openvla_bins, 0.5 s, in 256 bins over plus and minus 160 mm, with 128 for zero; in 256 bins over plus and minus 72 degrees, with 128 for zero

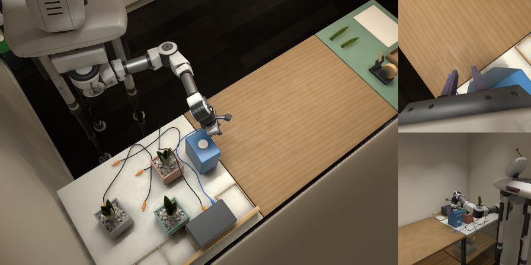R 87 -16 1438, 37 29 88, 16 91 -37, 32. Base. Camera 1465, 4 -42 -91

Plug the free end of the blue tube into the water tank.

81 89 160 133 122 104 73 128 128 128
